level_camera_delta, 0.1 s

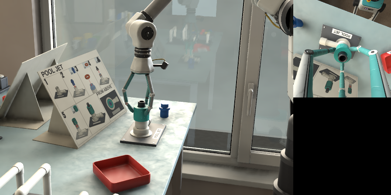R -10 531 1462, -1 100 -1, -43 -1 -90, 49, tips 0 -30 198, 28 17 199, -27 15 199. Base. Camera 638, 1 31 95, 100 -2 0

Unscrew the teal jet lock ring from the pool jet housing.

R499498499501474500485t500536487i454472478m545475479 B500500500
